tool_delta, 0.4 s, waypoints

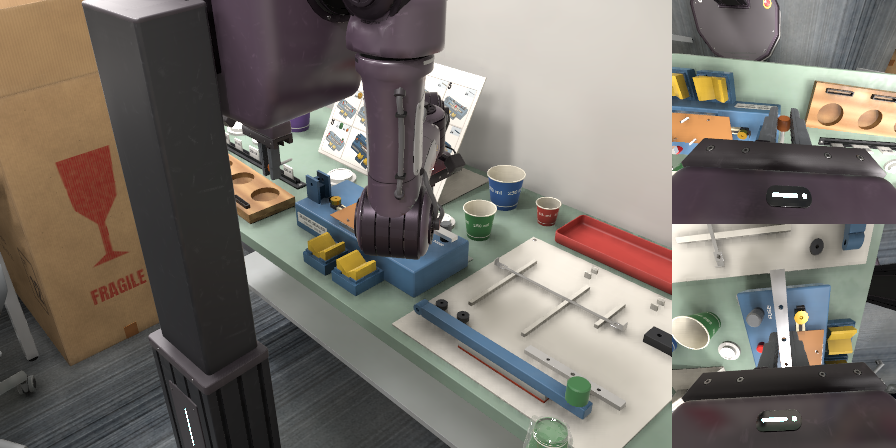R 120 666 1100, 0 100 0, -77 0 -64, 16. L -168 633 1255, 0 100 -1, -64 0 77, 17. Base. Camera 779, -3 52 85, 100 6 0

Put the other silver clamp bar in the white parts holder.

R658498505500500500484 L500500500500500500483
